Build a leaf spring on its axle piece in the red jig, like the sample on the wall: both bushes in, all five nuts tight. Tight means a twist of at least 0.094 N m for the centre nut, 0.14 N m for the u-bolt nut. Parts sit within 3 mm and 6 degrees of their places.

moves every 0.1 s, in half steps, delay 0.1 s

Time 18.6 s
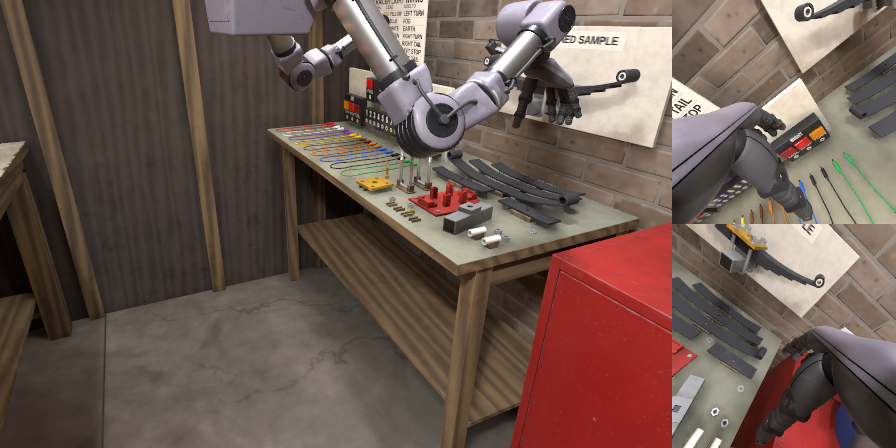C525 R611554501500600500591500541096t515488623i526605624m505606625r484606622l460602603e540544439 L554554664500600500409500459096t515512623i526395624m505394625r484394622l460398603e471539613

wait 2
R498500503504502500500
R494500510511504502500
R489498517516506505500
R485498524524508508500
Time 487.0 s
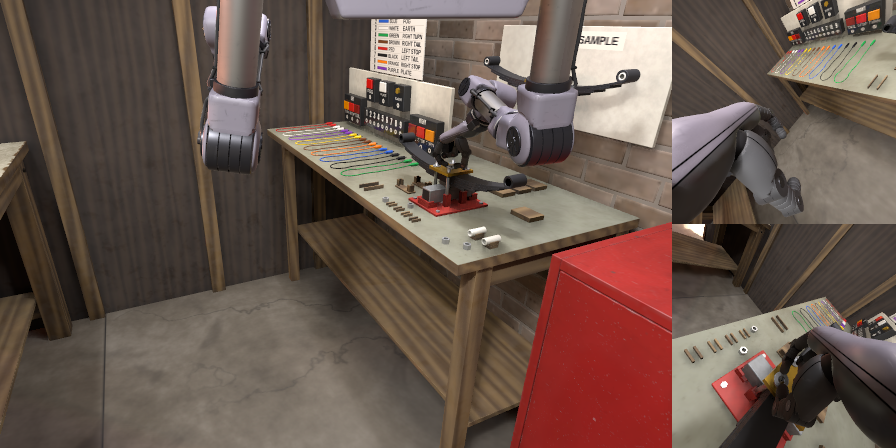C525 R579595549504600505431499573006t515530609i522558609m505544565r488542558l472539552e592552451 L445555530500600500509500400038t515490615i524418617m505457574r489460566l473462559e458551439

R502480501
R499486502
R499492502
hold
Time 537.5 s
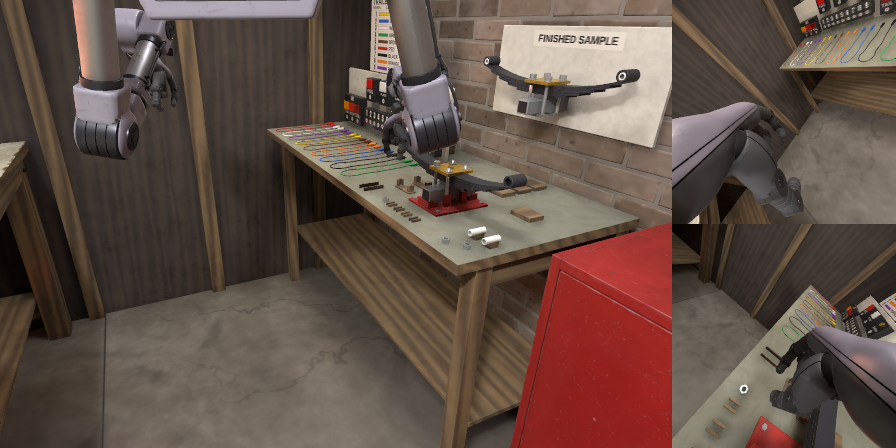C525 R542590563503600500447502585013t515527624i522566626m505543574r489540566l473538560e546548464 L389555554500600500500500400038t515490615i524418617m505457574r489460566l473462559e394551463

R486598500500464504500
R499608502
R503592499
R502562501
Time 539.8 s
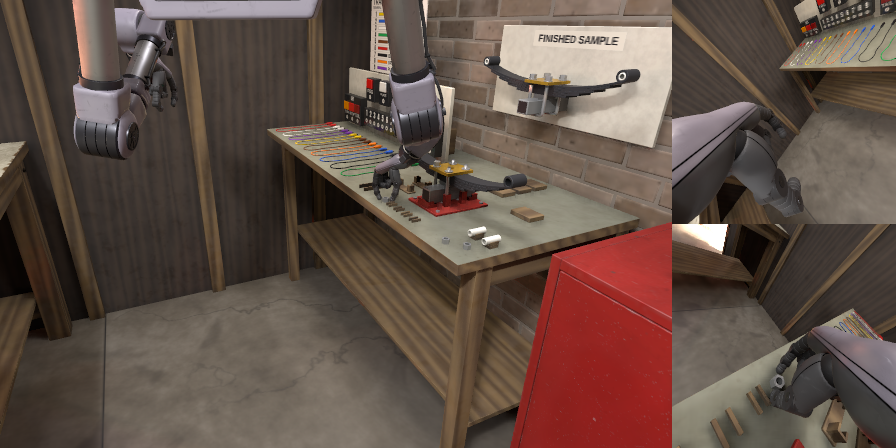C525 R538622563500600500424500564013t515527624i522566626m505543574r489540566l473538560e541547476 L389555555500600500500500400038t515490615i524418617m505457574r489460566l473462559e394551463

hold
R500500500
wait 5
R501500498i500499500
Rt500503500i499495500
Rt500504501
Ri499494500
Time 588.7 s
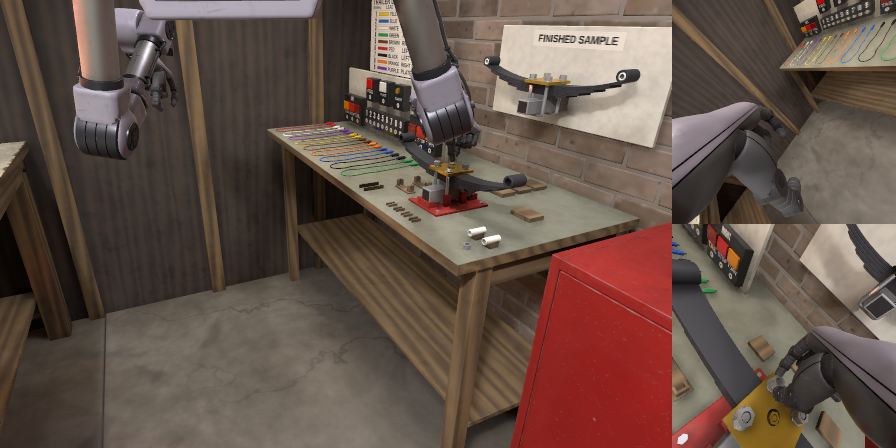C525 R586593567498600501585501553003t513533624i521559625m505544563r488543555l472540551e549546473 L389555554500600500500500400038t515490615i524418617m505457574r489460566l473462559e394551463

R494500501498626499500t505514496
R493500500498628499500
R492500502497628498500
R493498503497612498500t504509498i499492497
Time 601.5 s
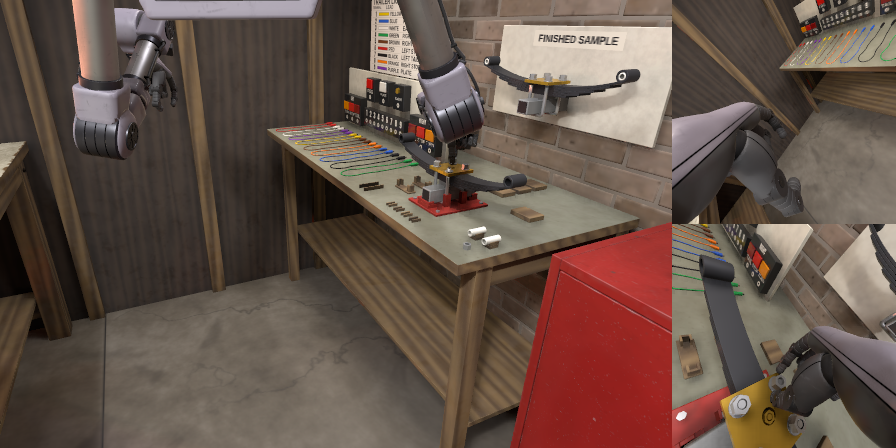C525 R586595568500600498532501595013t514527625i522566626m505544571r489540564l473538557e561542466 L389555554500600500500500400038t515490615i524418617m505457574r489460566l473462559e394551463

R500498504502392504500m500500503
R501498503501392503500
R500498504501392503500t501504500i500497500m500500501
R500498504501388503500t501506500i500495500
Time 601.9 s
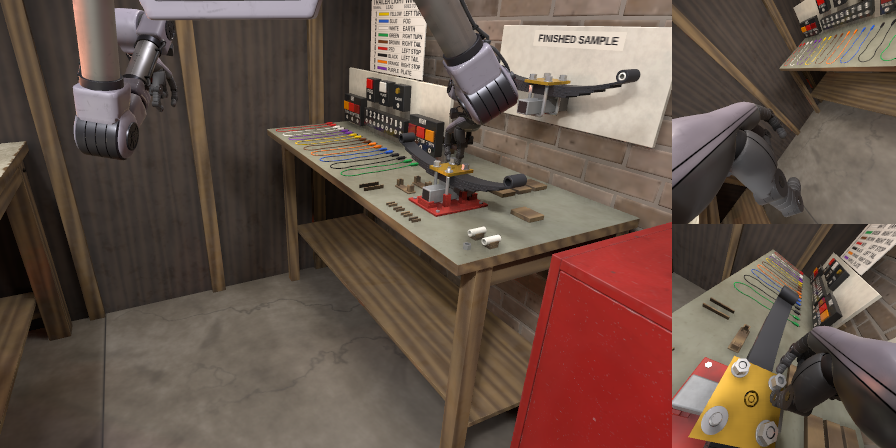C525 R586595568501600498458502591012t515528625i522565626m505544574r489540566l473538560e573533473 L389555554500600500500500400038t515490615i524418617m505457574r489460566l473462559e394551463

R498496506501396503500i499495500
R495496504501432503500t500501500i500498500
R494496501501470503500t500506498i499494498m500500499r500500499l500500499
R499500497499494502500t501511496i499490496m500500497r500500497l500500497
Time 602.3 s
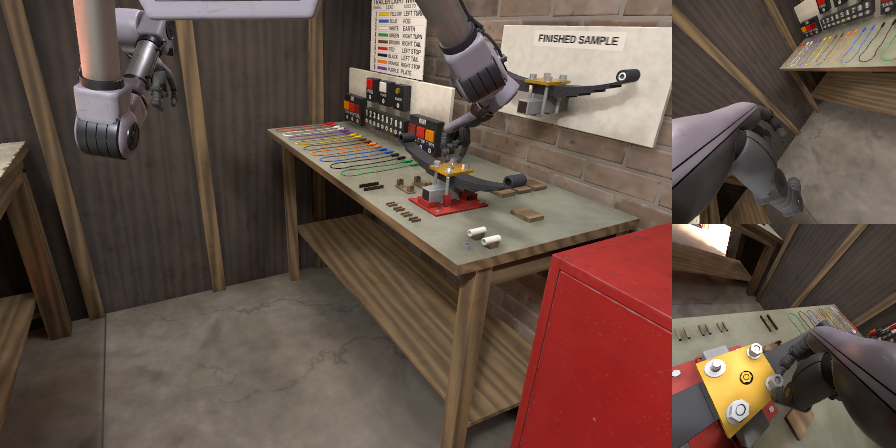C525 R586595569500600500420500560007t515531625i522561626m505544574r489540566l473538560e572528487 L389555555500600500500500400038t515490615i524418617m505457574r489460566l473462559e394551463

R500500500t501510497i499492497
Rt502506499i500495499m500500497r500500497
Rm500500497r500500497l500500498
Rm500500497l500500498
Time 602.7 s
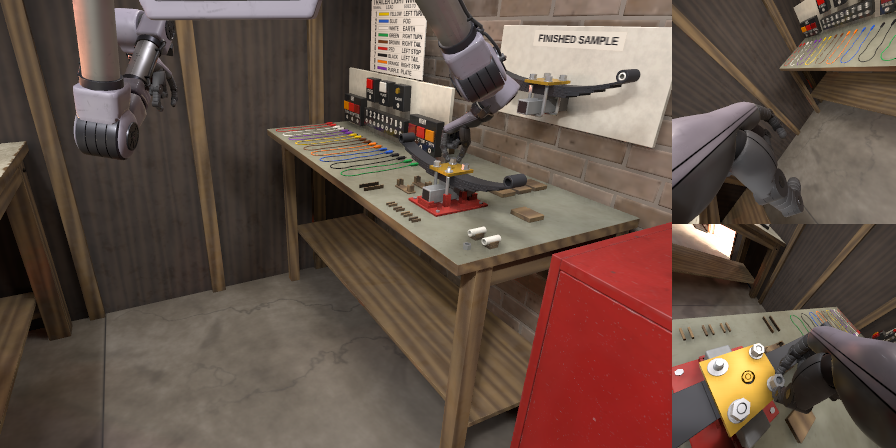C525 R586595569500600499420500560005t514533624i522560625m505544571r489540562l473538557e572528488 L389555554500600500500500400038t515490615i524418617m505457574r489460566l473462559e394551463

Rm500500497r500500497l500500498
R500500500500510500500
R503500499498550499500m500500497r500501498l500501498
R502502497498590499500
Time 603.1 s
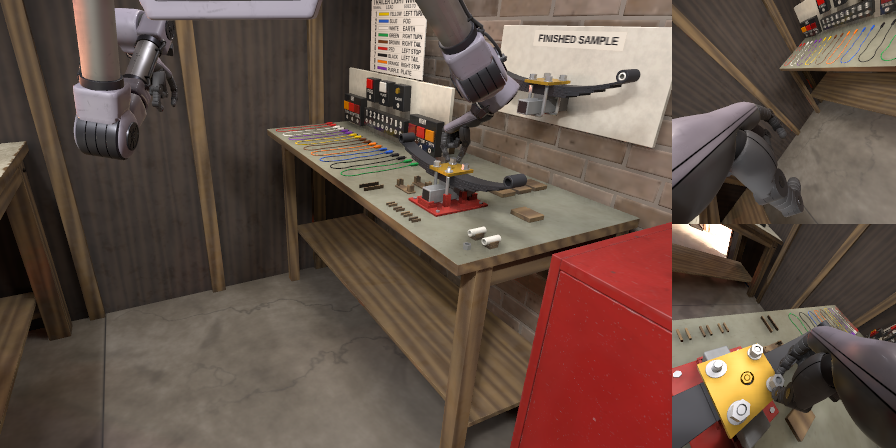C525 R586594569500600499429501570005t514532624i522560626m505544567r489541559l473538554e572529484 L389555555500600500500500400038t515490615i524418617m505457574r489460566l473462559e394551463

R499500494500608500500i500494498r500501499
R498500496502608501500t502508498i499492497m500501499r500501499l500501499
R499500497504606500500i499491497m500501498r500501498l500501499
R498500496503608499500t503510497i499491497
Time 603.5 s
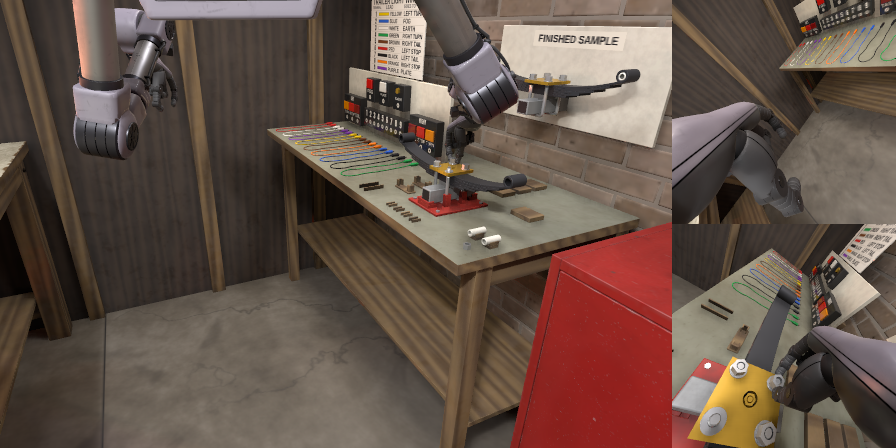C525 R587594568499600498496502600005t514532624i522560625m505545565r488542557l472539553e569537467 L389555554500600500500500400038t515490615i524418617m505457574r489460566l473462559e394551463

R497500498501612498500t503513496i499489496l500501499
R497500498501616498500t504514496i499488495m500500499r500501499l500501499
R494500498501626498500t504514496i499486495
R494500498499626497500l500500499
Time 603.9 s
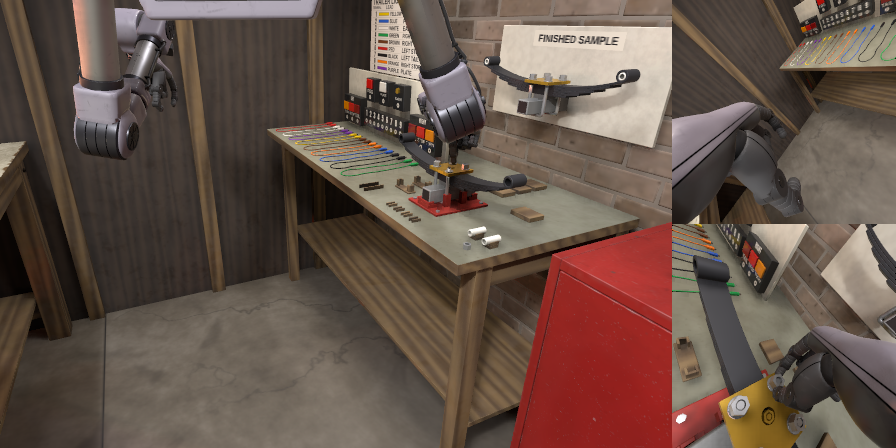C525 R586595567498600500571501571004t513533624i522560625m505545563r488543556l472540551e553545470 L389555554500600500500500400038t515490615i524418617m505457574r489460566l473462559e394551463

R493500500499628497500
R493500500499628497500
R493500503498626499500
R493500503498628499500t505513496i499488496
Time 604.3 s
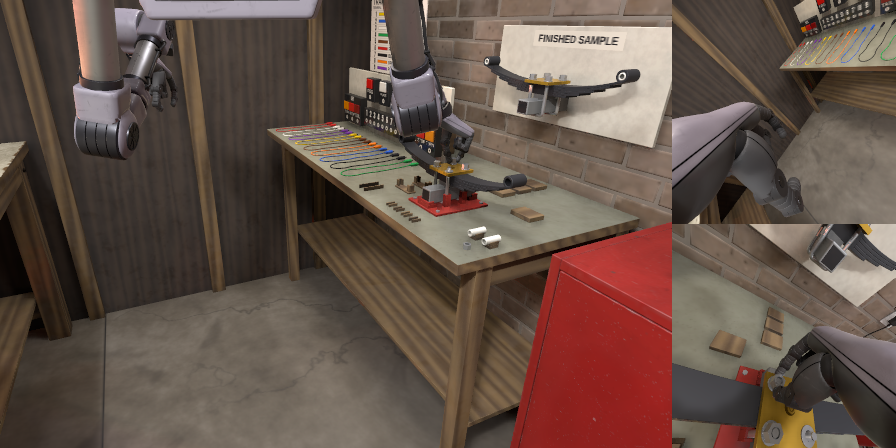C525 R586595567499600502599501488004t513534624i522559625m505545563r488543556l472540551e540543490 L389555554500600500500500400038t515490615i524418617m505457574r489460566l473462559e394551463

R493498503497610498500t503508498i499492498
R493498503497568498500t501502500i500498500
R496500502497510501500t500499500i500500499
R500502500499446502500t500498500i500500499
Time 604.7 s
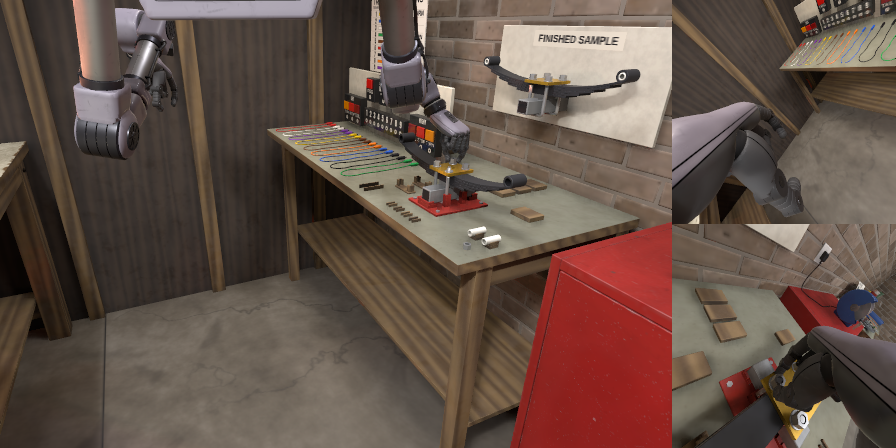C525 R585594568500600501582500443005t513533624i522562626m505545563r488543556l472540551e537535504 L389555555500600500500500400038t515490615i524418617m505457574r489460566l473462559e394551463

R503502499499400502500t500498500
R505500496500380500500t500498500i500500499
R506498499501376498500t500496500i500503500
R504500500501372498500t500496500i500504500
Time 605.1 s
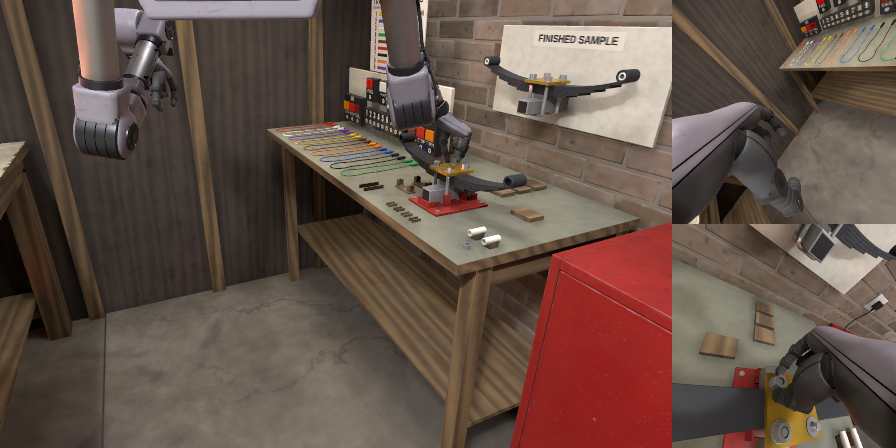C525 R586595568499600500599501517009t513530624i522563625m505545563r488543556l472540551e542545483 L389555554500600500500500400038t515490615i524418617m505457574r489460566l473462559e394551463

R503500502500372500500
R502500504502374501500t501498500i500501500m500499504r500498504l500499503
R502498504502374501500m500498507r500497506l500499504
R502498501502380501500t502500500m500498508r500497507l500499504
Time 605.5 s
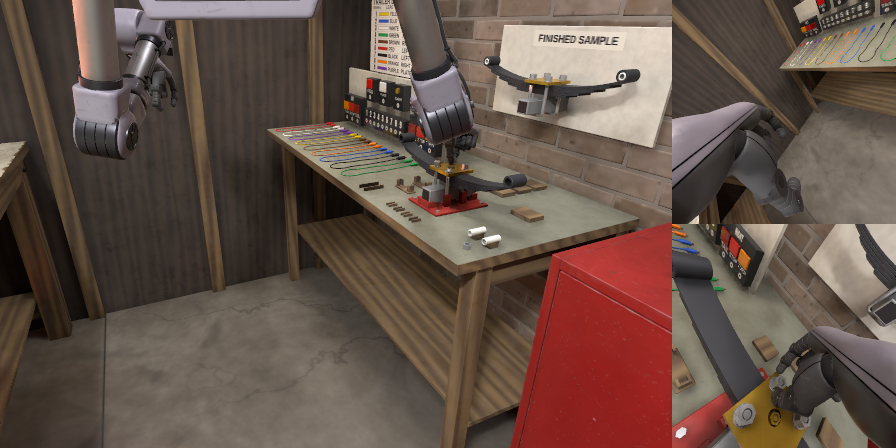C525 R586595568500600499557501582013t513527624i522566625m505544565r488542558l472539552e553545470 L389555554500600500500500400038t515490615i524418617m505457574r489460566l473462559e394551463

R502498504502388504500m500500506r500499506l500499505
R501498503501390503500m500501504r500500504l500499504
R501498503501392503500m500501503l500499504
R499498502501392503500t500503500i500498500r500500502
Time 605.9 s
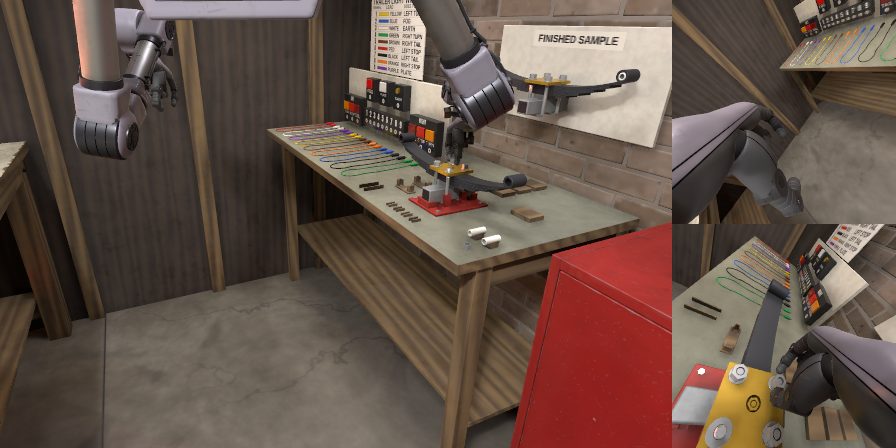C525 R586595568501600498472502596012t515527624i522565625m505544573r489540565l473538558e571534470 L389555554500600500500500400038t515490615i524418617m505457574r489460566l473462559e394551463

R501498503500390504500t500505500i500496500r500500501
R498496503501400503500
R495496504501440503500t500504500i500501500
Rt501504499i500496499
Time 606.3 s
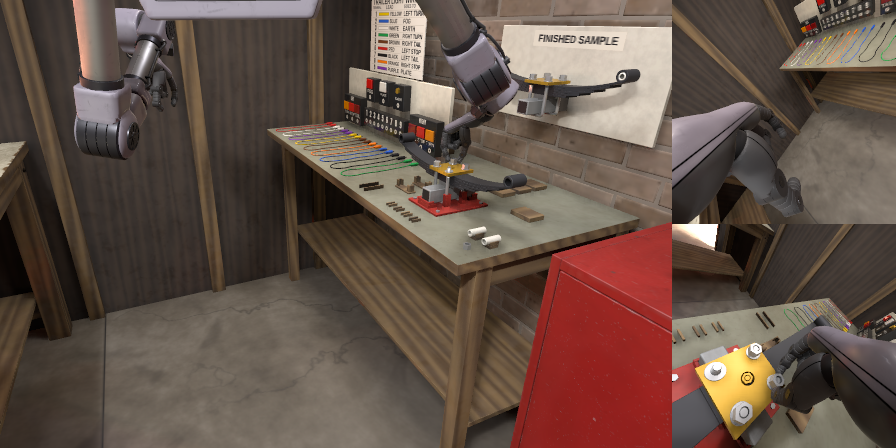C525 R586595569501600500420501561007t515531625i522562625m505544574r489540566l473538559e572528487 L389555555500600500500500400038t515490615i524418617m505457574r489460566l473462559e394551463

Rt501509497i499492497m500500497r500500497l500500498
R500500500499518502500t502513496i499487496
R500500500499560502500t501508498i499492498m500500497r500500497l500500497
R502502497500596500500t502504499i500497499m500500497r500500497
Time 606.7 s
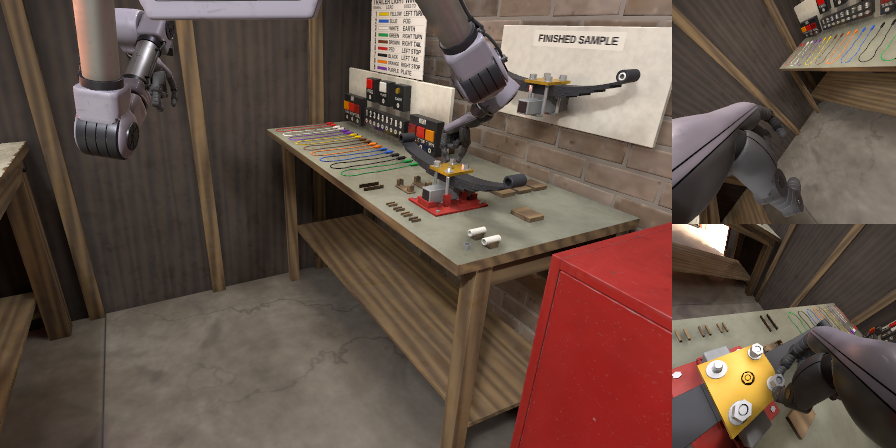C525 R586595569500600499431501572004t514533624i522560625m505544571r489540563l473538557e573529482 L389555555500600500500500400038t515490615i524418617m505457574r489460566l473462559e394551463

R500502496500610500500t502505499i500496499m500500497r500500497l500500498
R498500496502606501500t502507498i499494498m500500497l500500498
R498500496503606499500t502508498i499492498m500500497r500500497l500500498
R499500497503606499500t502510497i499491497m500500497l500500498
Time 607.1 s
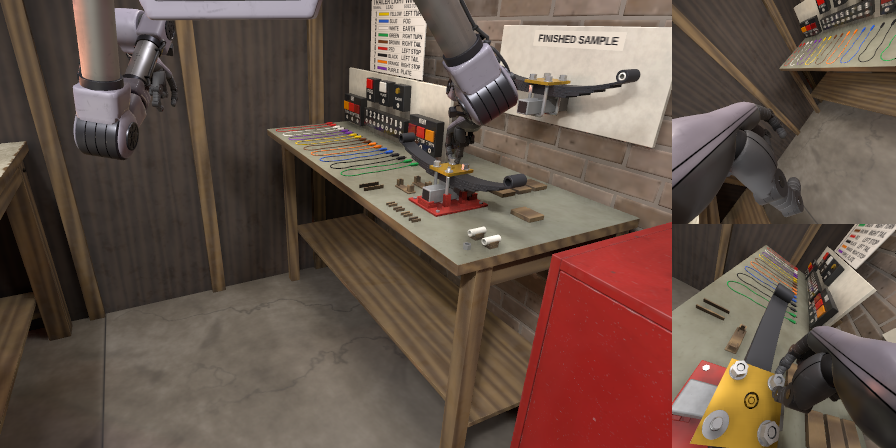C525 R586595568499600498500502600004t514533624i522561625m505544568r489540560l473538555e568537466 L389555554500600500500500400038t515490615i524418617m505457574r489460566l473462559e394551463

R498500499501612498500t503511496i499489496m500500497r500501497l500501498
R497502501501618498500t503512496i499489496m500500497l500501498
R494502501499624497500t503513496i499488496r500501498l500501498
R494502501499628497500m500501498r500501499
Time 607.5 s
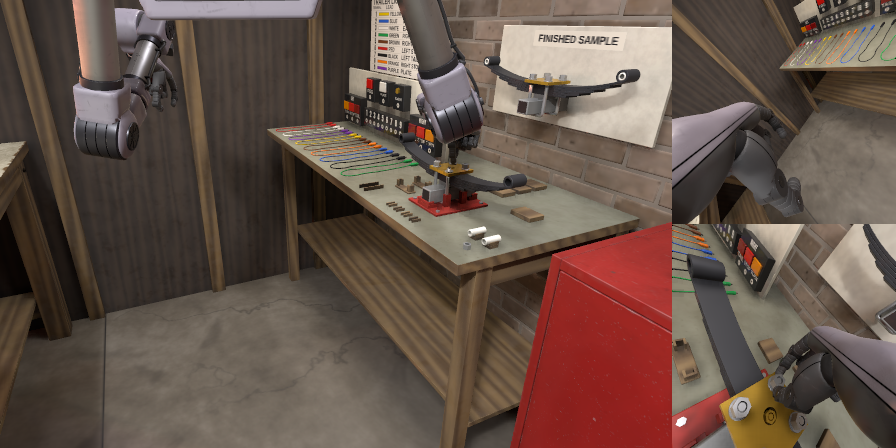C525 R586595568498600500566501575004t514534623i522560625m505544564r488541557l473539553e556544467 L389555554500600500500500400038t515490615i524418617m505457574r489460566l473462559e394551463

R494500501499626497500r500501499l500501499
R493500500499626497500
R493500500498628499500
R492500502498628499500
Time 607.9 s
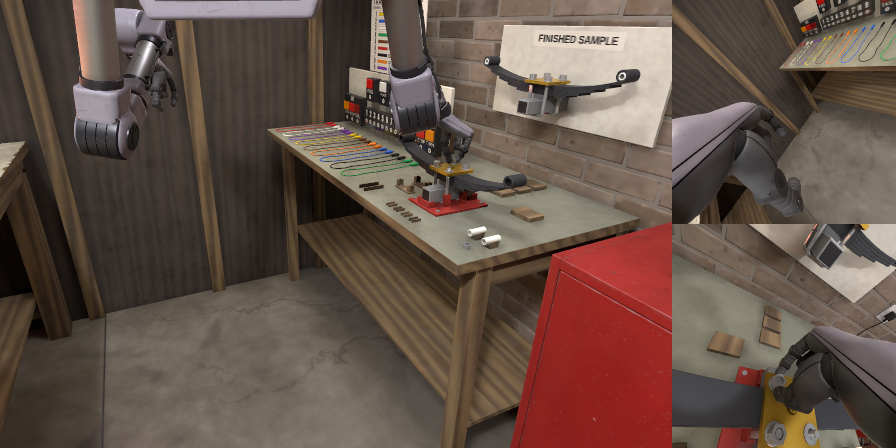C525 R586595567499600502600501495004t513534623i522560625m505545563r488542556l472540551e541545485 L389555554500600500500500400038t515490615i524418617m505457574r489460566l473462559e394551463

R494498501497606498500t503507498i500493498
R494498501496558500500t500501500i500499500
R497498501497496501500t500499500i500500499
R500500500499434502500t500498500i500500499
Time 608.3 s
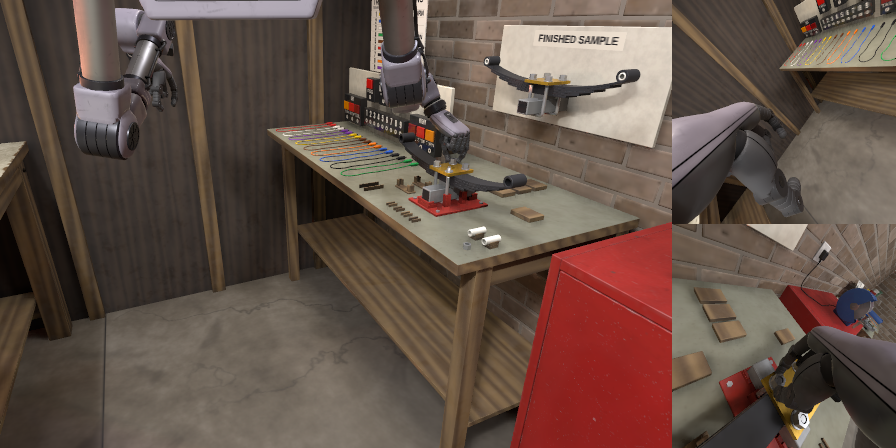C525 R585595568500600501583501444005t512534624i522562625m505545563r488542556l472540551e537535504 L389555555500600500500500400038t515490615i524418617m505457574r489460566l473462559e394551463

R504502498500392500500
R505502496500378500500t500498500i500501500
R506500499500372500500t500498500i500502500
R504498500501374498500t500498500
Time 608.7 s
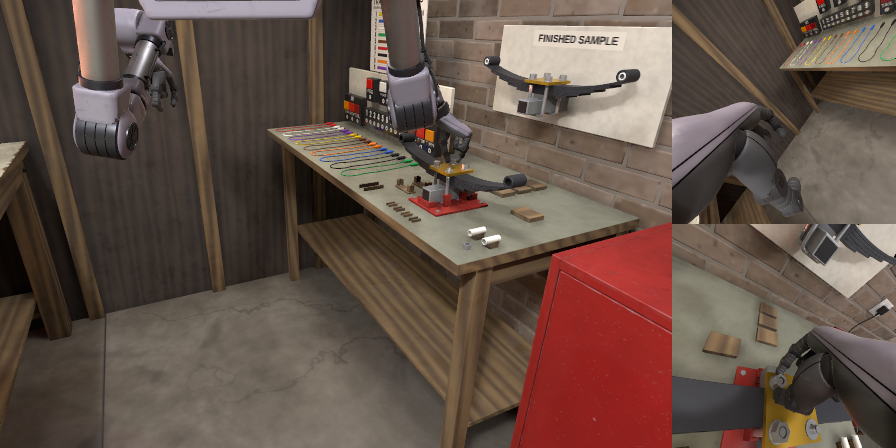C525 R586595567499600500598501522009t513531624i522563625m505545563r488542556l472540551e542545482 L389555554500600500500500400038t515490615i524418617m505457574r489460566l473462559e394551463

R503498502503374499500
R502498504502370501500t501498500m500499504r500499503l500499503
R502498504502376501500i500501501m500498507r500499505l500499504
R501498506502384501500t502498501m500498508r500499505l500499505
